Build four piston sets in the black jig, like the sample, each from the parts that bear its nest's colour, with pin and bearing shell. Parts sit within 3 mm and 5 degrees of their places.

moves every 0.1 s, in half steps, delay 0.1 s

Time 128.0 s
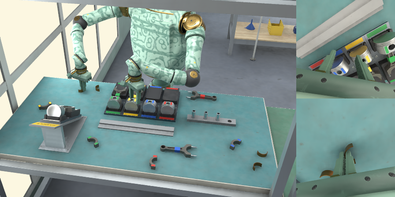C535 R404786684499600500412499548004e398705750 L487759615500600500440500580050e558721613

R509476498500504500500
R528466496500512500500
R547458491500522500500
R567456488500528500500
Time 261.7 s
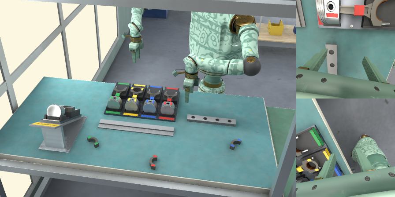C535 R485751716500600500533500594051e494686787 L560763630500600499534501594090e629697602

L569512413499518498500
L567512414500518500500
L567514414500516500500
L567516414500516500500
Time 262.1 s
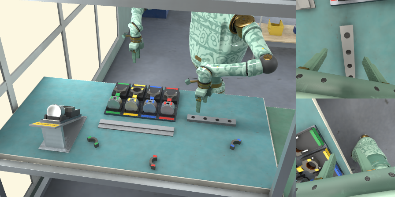C535 R485751716500600500533500594051e494686787 L577766609501600500548500588090e647693602

L569518416500516500500
L566518415497516500500
L566518415497516500500
L566520415500516500500
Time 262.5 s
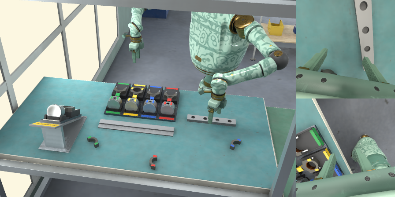C535 R485751716500600500533500594051e494686787 L592770590501600500558499581090e658689604

L564522417500516500500
L557518427497514500500
L547514443497510500500
L530510461498508501500
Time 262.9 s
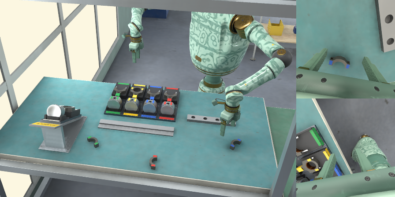C535 R485751716500600500533500594051e494686787 L604774574502600500566499575090e661688606

L518506478
L509502488499502498500
hold
hold
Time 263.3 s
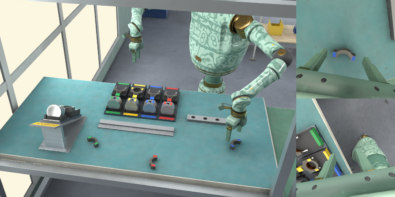C535 R485751716500600500533500594051e494686787 L611776566502600500570499571090e662688606

hold
hold
L502502499
L505508496
L509516493
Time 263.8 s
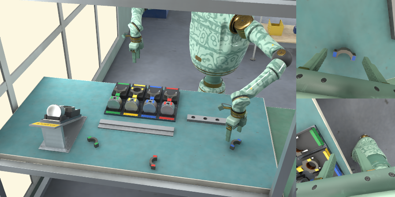C535 R485751716500600500533500594051e494686787 L611776566502600500570499571090e661688606

L513524490
L516530488
L514532489
L508530494
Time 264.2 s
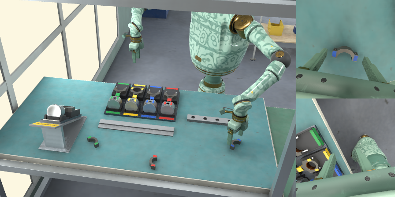C535 R485751716500600500533500594051e494686787 L613781564502600500570499571090e660690605

L503524498498500501500
L502516499
L501510502
L500504500
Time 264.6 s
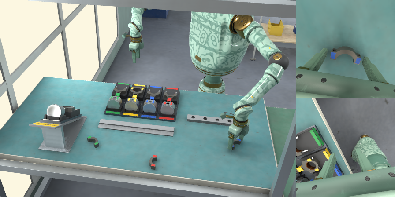C535 R485751716500600500533500594051e494686787 L614787563501600499570499571090e658693605

L500502500
hold
hold
L501498502500500500465
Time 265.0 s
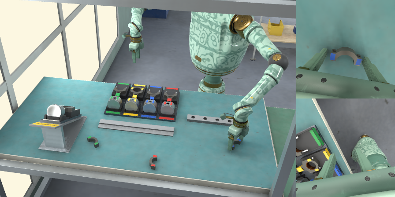C535 R485751716500600500533500594051e494686787 L614788563502600499570499571090e658693605

hold
L500498500
hold
hold
